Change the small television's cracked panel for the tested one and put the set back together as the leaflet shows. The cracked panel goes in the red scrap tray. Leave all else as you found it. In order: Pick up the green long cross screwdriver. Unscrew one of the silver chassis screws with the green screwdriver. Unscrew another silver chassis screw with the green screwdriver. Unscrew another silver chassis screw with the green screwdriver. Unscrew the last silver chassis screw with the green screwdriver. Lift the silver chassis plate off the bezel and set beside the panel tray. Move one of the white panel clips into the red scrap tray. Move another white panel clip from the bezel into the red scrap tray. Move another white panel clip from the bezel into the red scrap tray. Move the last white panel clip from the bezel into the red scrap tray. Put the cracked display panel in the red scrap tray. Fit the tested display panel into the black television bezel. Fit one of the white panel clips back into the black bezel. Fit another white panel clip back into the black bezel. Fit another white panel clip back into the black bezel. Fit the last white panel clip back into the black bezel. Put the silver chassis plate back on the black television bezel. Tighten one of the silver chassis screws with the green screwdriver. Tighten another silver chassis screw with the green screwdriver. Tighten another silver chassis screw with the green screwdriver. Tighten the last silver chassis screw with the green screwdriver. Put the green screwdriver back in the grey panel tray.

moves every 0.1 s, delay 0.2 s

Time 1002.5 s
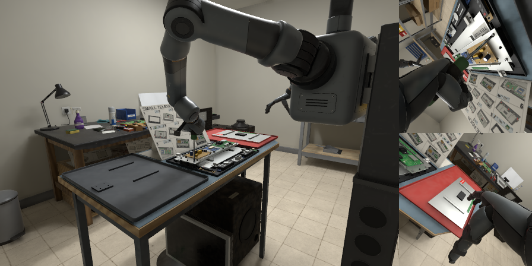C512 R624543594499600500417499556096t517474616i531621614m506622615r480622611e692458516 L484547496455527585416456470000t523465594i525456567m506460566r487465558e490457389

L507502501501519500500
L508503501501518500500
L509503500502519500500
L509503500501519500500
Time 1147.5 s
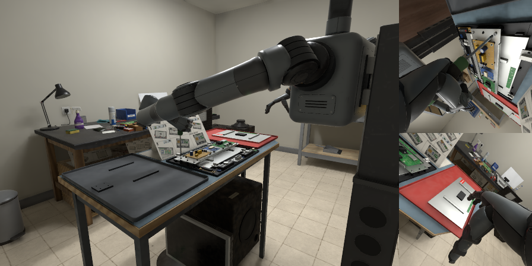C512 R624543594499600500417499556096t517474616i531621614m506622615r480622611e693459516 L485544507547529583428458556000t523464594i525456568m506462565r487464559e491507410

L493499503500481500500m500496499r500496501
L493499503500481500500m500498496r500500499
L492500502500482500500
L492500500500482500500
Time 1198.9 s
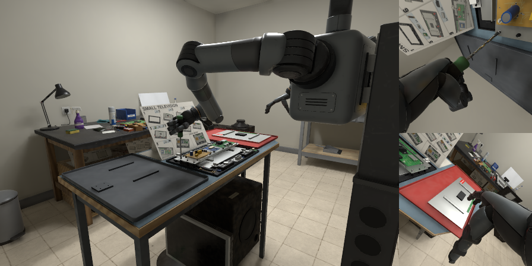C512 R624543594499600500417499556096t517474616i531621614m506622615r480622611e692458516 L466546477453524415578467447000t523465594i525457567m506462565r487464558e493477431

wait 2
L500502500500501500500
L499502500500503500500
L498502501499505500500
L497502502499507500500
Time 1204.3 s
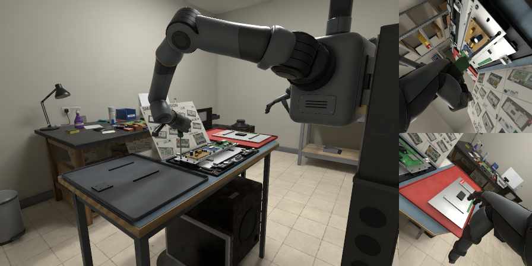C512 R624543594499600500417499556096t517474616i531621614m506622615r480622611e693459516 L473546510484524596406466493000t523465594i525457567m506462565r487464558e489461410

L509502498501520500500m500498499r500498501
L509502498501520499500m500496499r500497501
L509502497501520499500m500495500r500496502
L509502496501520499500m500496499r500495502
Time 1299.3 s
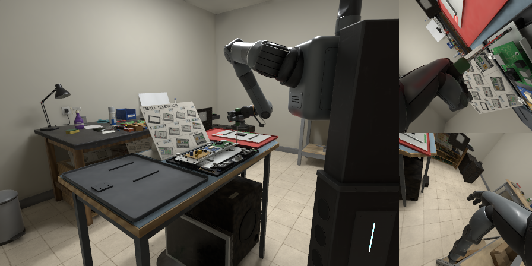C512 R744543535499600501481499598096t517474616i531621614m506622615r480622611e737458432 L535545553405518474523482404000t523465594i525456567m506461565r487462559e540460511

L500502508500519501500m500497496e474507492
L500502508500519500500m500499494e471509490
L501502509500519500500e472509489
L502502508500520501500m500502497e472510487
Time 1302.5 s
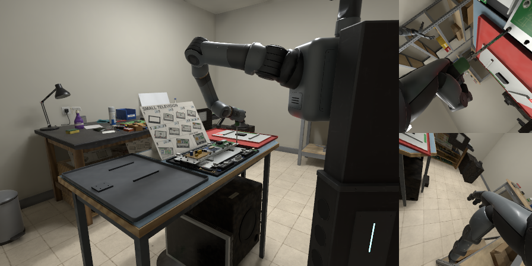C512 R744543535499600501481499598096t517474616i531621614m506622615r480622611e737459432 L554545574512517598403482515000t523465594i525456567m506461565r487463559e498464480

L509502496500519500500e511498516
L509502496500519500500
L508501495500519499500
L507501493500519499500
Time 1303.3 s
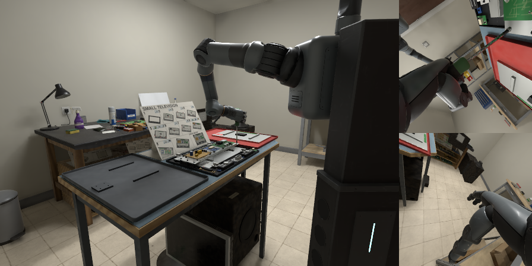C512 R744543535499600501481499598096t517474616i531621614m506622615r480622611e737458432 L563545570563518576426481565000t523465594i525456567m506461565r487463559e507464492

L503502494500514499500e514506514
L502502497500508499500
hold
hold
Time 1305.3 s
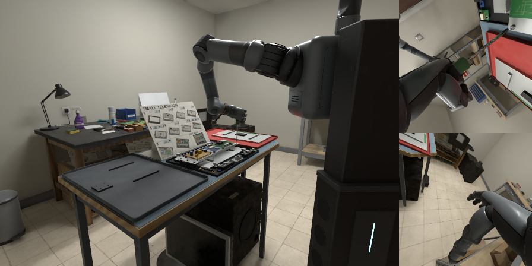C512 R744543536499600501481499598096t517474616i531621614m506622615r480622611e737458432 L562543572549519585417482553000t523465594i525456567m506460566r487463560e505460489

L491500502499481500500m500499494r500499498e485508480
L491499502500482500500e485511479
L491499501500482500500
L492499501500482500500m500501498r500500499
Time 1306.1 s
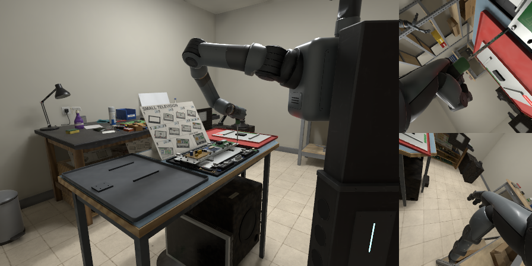C512 R744543535499600501481499598096t517474616i531621614m506622615r480622611e737459432 L553543574497520598402482501000t523465594i525456567m506460566r487463560e495467475

L491498498501481500500m500499493r500498498
L491500498501481500500e503502507
L491501498500481500500
L491500498500481501500
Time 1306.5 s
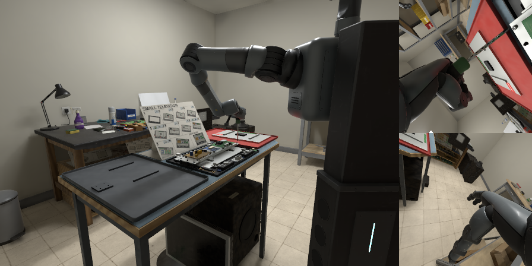C512 R744543535499600501481499598096t517474616i531621614m506622615r480622611e737459432 L548542574470520593405482474000t523465594i525456567m506460566r487462560e493471473

L492501496501482501500
L495500497501489500500
hold
L499499500501499500500
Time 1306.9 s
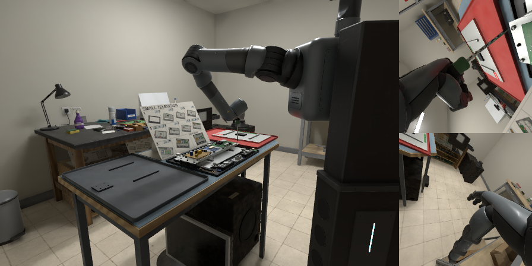C512 R744543536499600501481499598096t517474616i531621614m506622615r480622611e737459432 L543543572446520582416481449000t523465594i525456567m506460566r487462560e495473477

hold
L500499500500498500500
L498499498500492500500
L495499496500485500500
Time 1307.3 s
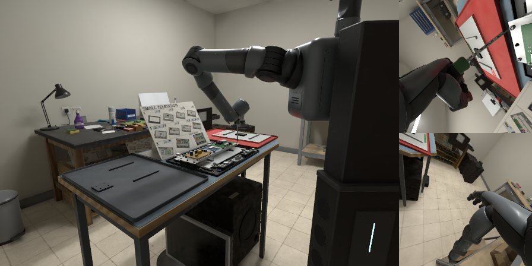C512 R744543535499600501481499598096t517474616i531621614m506622615r480622611e737459432 L542543572443520580418482446000t523465594i525456567m506460566r487462560e495473477

L493500494500482500500
L493501493500481500500
L493501493500481500500
L494500492500481500500e511506517
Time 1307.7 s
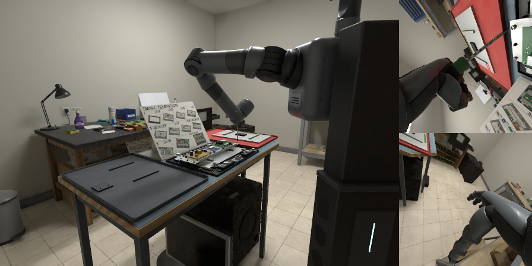C512 R744543535499600501481499598096t517474616i531621614m506622615r480622611e737459432 L540543570430520568429482432000t523465594i525456567m506460566r487462560e497475481

L495500492500481500500e513505518
L496500493500481500500
L497500493500481500500
L498499492500481500500
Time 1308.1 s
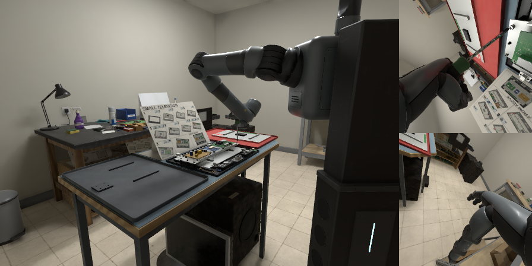C512 R744543536499600501481499598096t517474616i531621614m506622615r480622611e737458432 L536543566413520546451482415000t523465594i525456567m506460565r487462560e501478488

L498499492500481500500
L498499492500481500500
L498500492500481500500
L499501491500482500500
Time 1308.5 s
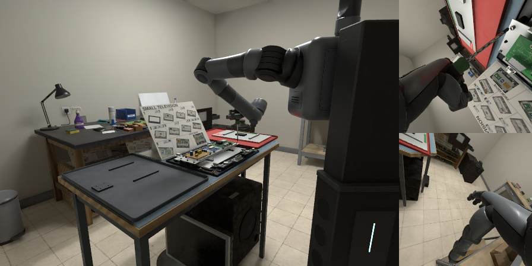C512 R744543535499600501481499598096t517474616i531621614m506622615r480622611e737458432 L535543561404520520476482405000t523465594i525456567m506461565r487462560e507482494

L499500491500482500500e513507511
L500500491500481500500e520489517
L501500491500481500500e529468524
L502498491500482500500e533462522
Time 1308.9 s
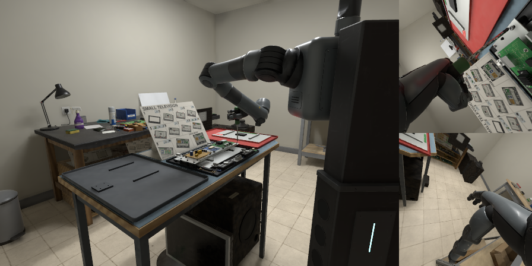C512 R744543535499600501481499598096t517474616i531621614m506622615r480622611e737459432 L534543556402520493503481402000t523465594i525456567m506461565r487462560e512487499

L503498491500481500500e531470517
L504498491500481499500e530478514
L503499492500481499500e527484511
L503500493501482499500e524489509
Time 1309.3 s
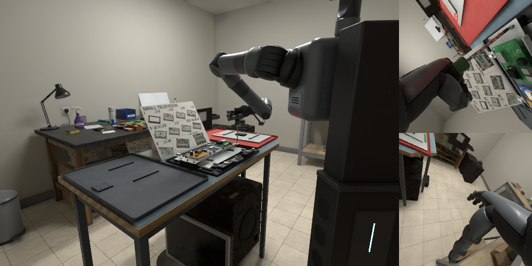C512 R744543535499600500481499598096t517474616i531621614m506622615r480622611e737459432 L535543551408519466531481407000t523465594i525456567m506461565r487462560e525474508

L503501494501484499500e519493506
L503500495500487499500e515495505
L503500496500490500500e511497503
L502500498500493500500e508498502
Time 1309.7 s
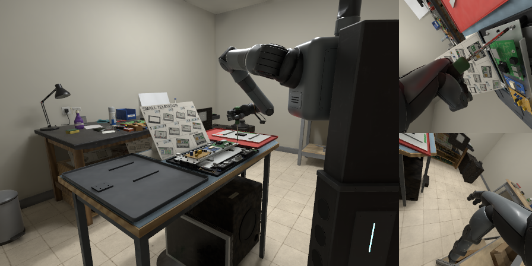C512 R744543536499600501481499598096t517474616i531621614m506622615r480622611e737459432 L537543547420520443554482418000t523465594i525456567m506461565r487462560e536469512

L500501499500496499500e503500501
hold
hold
hold
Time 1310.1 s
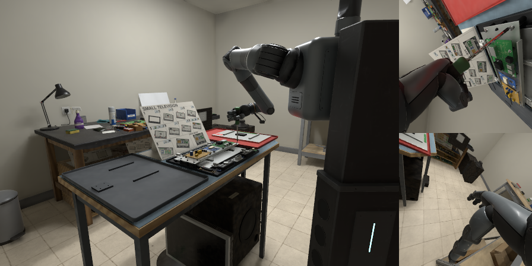C512 R744543536499600501481499598096t517474616i531621614m506622615r480622611e737458432 L538543545427520434563481425000t523465594i525456567m506461565r487462560e539468513

L500499499500500501500
L501499499500500502500
L501499499499500502500e506498501
Le507496501
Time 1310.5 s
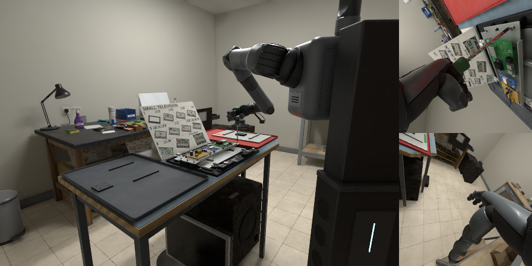C512 R744543535499600501481499598096t517474616i531621614m506622615r480622611e737458432 L538543545427520434563482425000t523465594i525456567m506461565r487462560e539468513

L501499500500500501500
hold
hold
hold
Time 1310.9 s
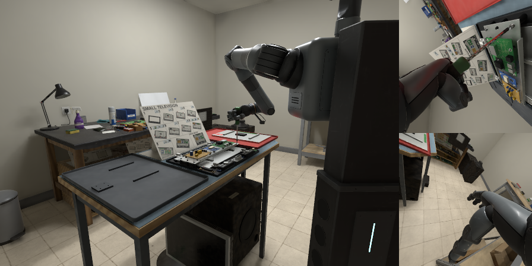C512 R744543535499600501481499598096t517474616i531621614m506622615r480622611e737459432 L538543545427517434564482425000t523465594i525456567m506461565r487462560e542467513

L499501499
L499502498e505496501
L500502498e507495501
L500502499e508497502
L500503500500500500500
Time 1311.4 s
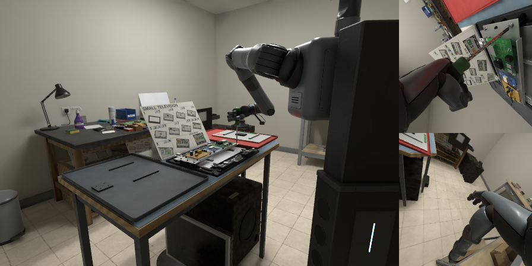C512 R744543536499600501481499598096t517474616i531621614m506622615r480622611e737459432 L538544545427517434564483425000t523464594i525456567m506461565r487462560e543467514

L499503501
L499503500
Lm500499499r500500499
Lm500498499
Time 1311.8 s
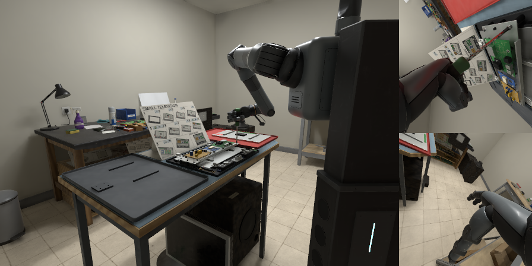C512 R744543535499600501481499598096t517474616i531621614m506622615r480622611e737458432 L538545545427517434564483425000t523464594i525456567m506461565r487462560e545466514

Lm500497499r500501499
Lm500497497
L499501500499501501500
Lm500498495r500500498
L499502501500503501500
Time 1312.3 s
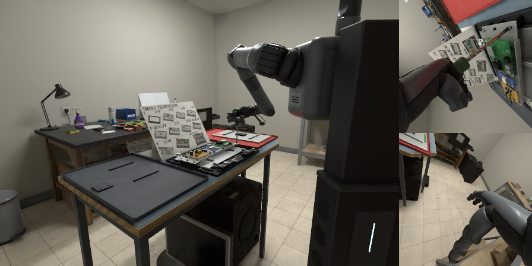C512 R744543535499600501481499598096t517474616i531621614m506622615r480622611e737458432 L538545545427518434564483425000t523464594i525456567m506459566r487463560e544466514

L498502502500505501500
L497502502499507500500m500500499r500499500
L497502503499509500500m500500497
L497502504499510501500m500500496r500498499
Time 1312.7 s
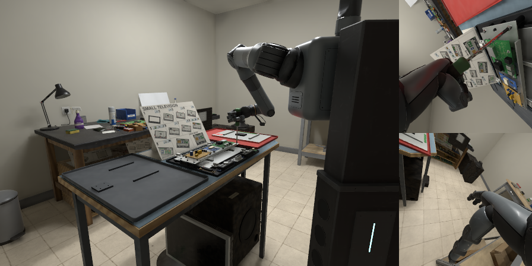C512 R744543535499600501481499598096t517474616i531621614m506622615r480622611e737458432 L538545545424517437560483422000t523464594i525456567m506459566r487463560e544466514

L497502505499512501500m500500495
L497502506499515501500m500500493r500498498
L497502507499518501500
L498501508500519501500e499489497
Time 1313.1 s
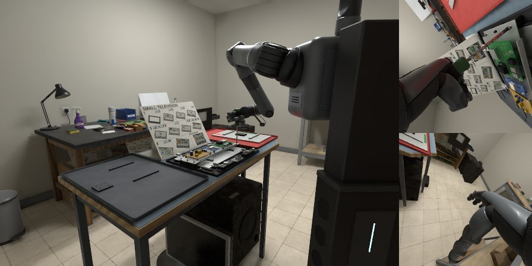C512 R744543535499600501481499598096t517474616i531621614m506622615r480622611e737458432 L536545547416518449548483414000t523464594i525456567m506460566r487463560e543463513

L498501508500519501500
L499501508499519501500
L499501509499519500500e490495495
L499501509499519500500e480501494
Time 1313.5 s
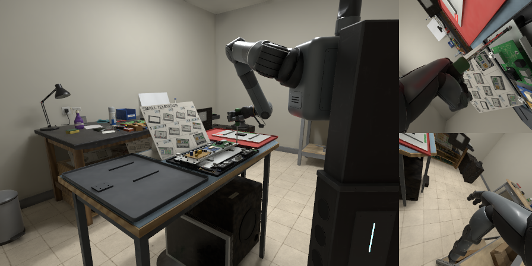C512 R744543535499600501481499598096t517474616i531621614m506622615r480622611e737458432 L535545552405517474523484404000t523464594i525456567m506460566r487463560e541458512

L500501509500519501500e474506492
L500501509500520500500e472507491
L501502508500520500500e471507489
L502502508500519501500e472509488
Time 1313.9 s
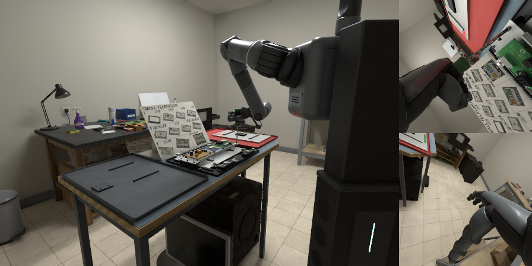C512 R744543535499600501481499598096t517474616i531621614m506622615r480622611e737459432 L534545557401516501496483402000t523464594i525456567m506460566r487463559e534458509

L503502508500519500500e471509486
L503502508500520500500e472509484
L503502509500520500500e473509482
L504502508500519500500e473510481
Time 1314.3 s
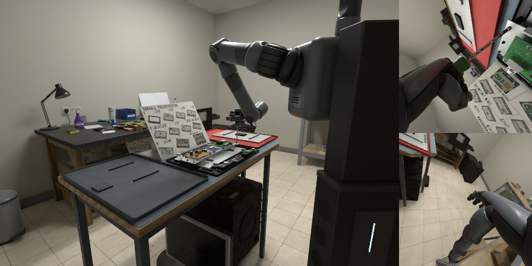C512 R744543535499600501481499598096t517474616i531621614m506622615r480622611e737458432 L535545562406517529468483407000t523464594i525456567m506461566r487463559e521461503

L504502507500519501500e474510480
L505502507500520501500e475510478
L506502506501520500500e476510477
L506502506501519500500e478510477
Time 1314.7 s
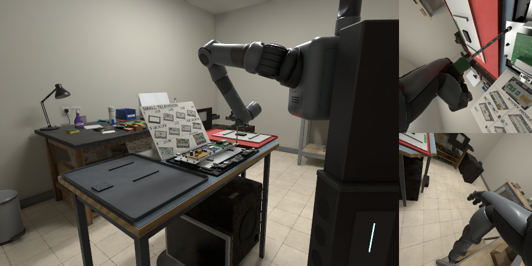C512 R744543535499600501481499598096t517474616i531621614m506622615r480622611e737458432 L537545567418517555443483420000t523464594i525456567m506461565r487463559e510465495

L506502505500518500500e482509479
L503502503500512500500e489505486
L501502501
hold
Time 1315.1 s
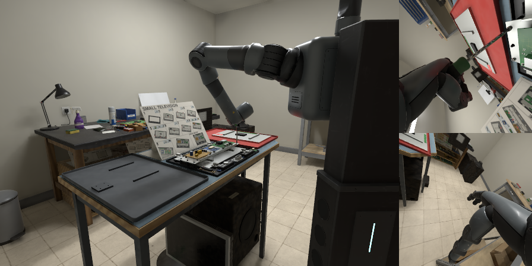C512 R744543535499600501481499598096t517474616i531621614m506622615r480622611e737458432 L541545570436517575423483438000t523464594i525456567m506461565r487463559e501468486

hold
L501502501500506500500e496504494
L503502502500512500500e491506487
L505502502501515500500e489507484
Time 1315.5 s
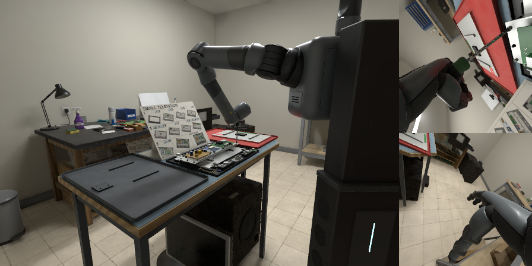C512 R744543535499600501481499598096t517474616i531621614m506622615r480622611e737458432 L541545571439517578421483442000t523464594i525456567m506461565r487463559e500468484

L507501502501518500500e491504485
L508501502500519500500
L508501502500519500500
L508502501500519500500
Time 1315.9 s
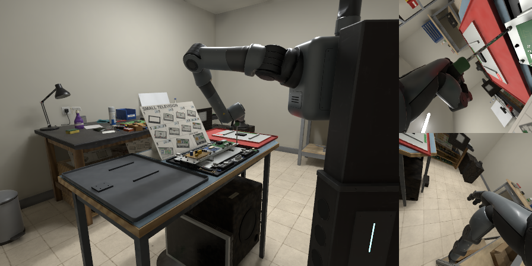C512 R744543535499600501481499598096t517474616i531621614m506622615r480622611e737458432 L544545572457516589410483460000t523464594i525456567m506461565r487463559e496470478

L509502501500519500500
L509502501500519500500
L509502501500519500500
L508502501499519500500e509489512
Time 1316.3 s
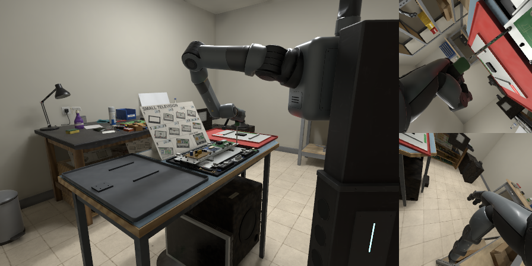C512 R744543535499600501481499598096t517474616i531621614m506622615r480622611e737458432 L549545573484516597402483486000t523464594i525456567m506461565r487462559e495469476

L508502500499519500500e509490512
L509502498500519500500e507495511
L509502497500519500500e508497513
L508502497500519500500
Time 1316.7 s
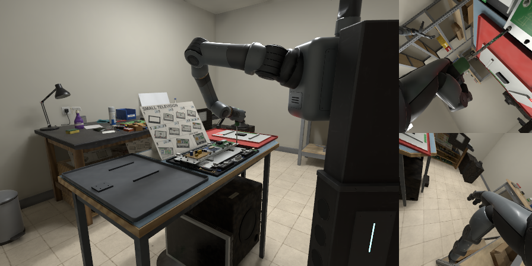C512 R744543535499600501481499598096t517474616i531621614m506622615r480622611e737459432 L554545574512516598403483515000t523464594i525456567m506461565r487462559e498465480

L508502497500519500500
L508502496500519499500
L508502495500519499500
L508502494501519500500
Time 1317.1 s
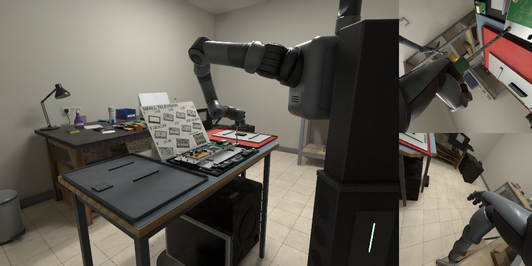C512 R744543535499600501481499598096t517474616i531621614m506622615r480622611e737458432 L559545572539517591411482542000t523464594i525456567m506461565r487463559e502463486

L507501494501519499500
L506501494500519499500
L506502494500518499500
L505502494500516499500e515507516
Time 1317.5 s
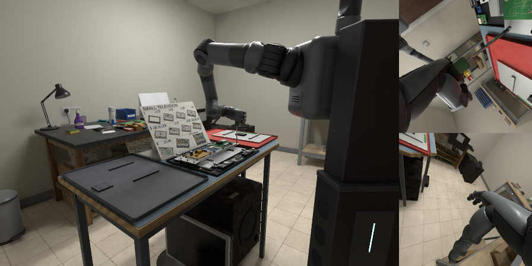C512 R744543535499600501481499598096t517474616i531621614m506622615r480622611e737458432 L563545570563517576426482565000t523464594i525456567m506461565r487463559e507464492

L503502494500514499500
L502501496501509499500
L500501498
hold
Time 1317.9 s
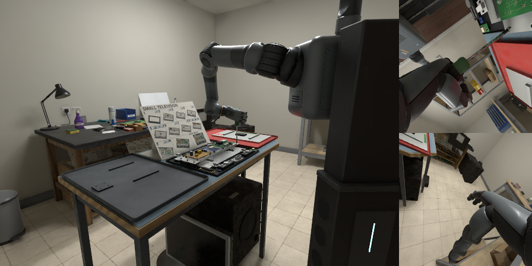C512 R744543535499600501481499598096t517474616i531621614m506622615r480622611e737458432 L566545567579518559444483581000t523464594i525456567m506461565r487463559e513467499

hold
L502499499501499500500
L504497499501498502500
L503494500500498501500
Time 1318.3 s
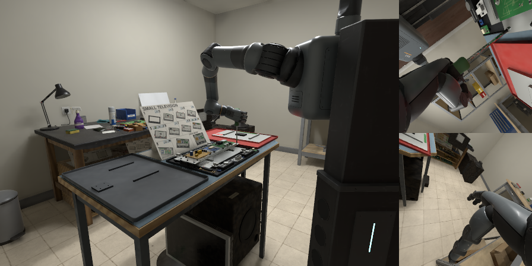C512 R744543535499600501481499598096t517474616i531621614m506622615r480622611e737458432 L566545567581517557446482582000t523464594i525456567m506461565r487463559e513467499

L500492501500497500500
L498494504500491500500
L496497506500485500500
L495498506500482500500
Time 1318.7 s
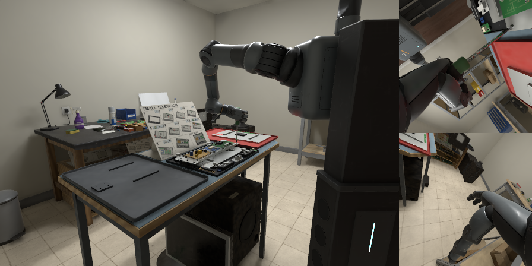C512 R744543536499600501481499598096t517474616i531621614m506622615r480622611e737458432 L567543567578518560443481580000t523464594i525456567m506461565r487462560e512464497

L494499505500482500500
L494499505500482500500
L493499504500482500500
L493499504500482500500
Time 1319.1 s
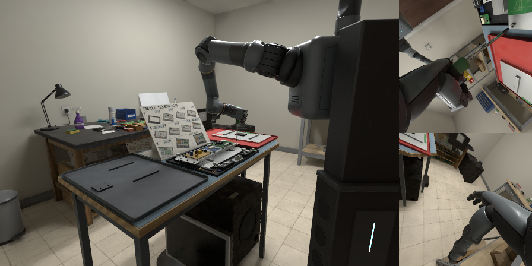C512 R744543536499600501481499598096t517474616i531621614m506622615r480622611e737458432 L564543570561518577425481563000t523464594i525456567m506461565r487462560e507461492

L492499504500482500500
L491500503499481500500
L491500502499481500500e485508480
L491499502500482500500e485511480
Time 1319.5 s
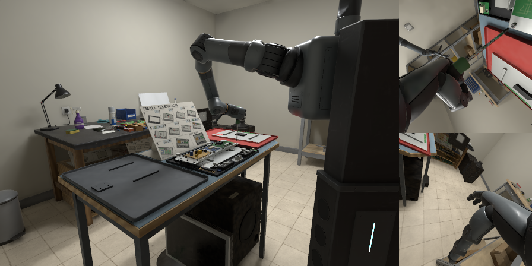C512 R744543535499600501481499598096t517474616i531621614m506622615r480622611e737458432 L560542573537518591411481541000t523464594i525456567m506461565r487462560e502460485

L491499501501482500500
L492499501501482500500
L491500500500482500500
L492499500500482500500
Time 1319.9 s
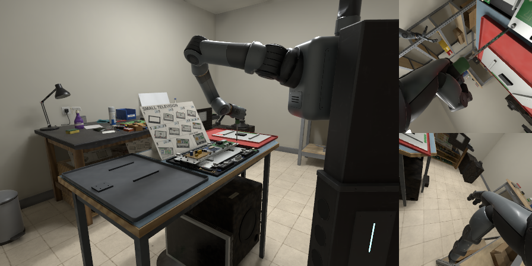C512 R744543535499600501481499598096t517474616i531621614m506622615r480622611e737458432 L555542574510518598403481514000t523464594i525456567m506461565r487462560e496464477

L492498499500482500500
L491499498500482500500
L491499498501482500500e501504502
L492500498501481500500
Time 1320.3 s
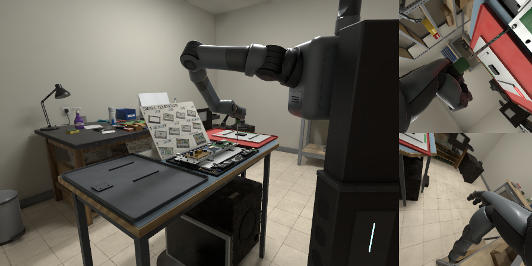C512 R744543535499600501481499598096t517474616i531621614m506622615r480622611e737458432 L550542574483519597403481487000t523464594i525456567m506461565r487462560e493470472

L492500497501481500500
L492500496501481500500
L492500496501482500500
L495500497500488501500
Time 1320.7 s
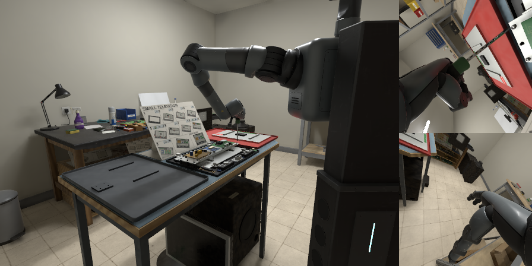C512 R744543535499600501481499598096t517474616i531621614m506622615r480622611e737459432 L545542572458519589410481461000t523464594i525456567m506461565r487462560e493471474

hold
hold
hold
L497499499501492499500
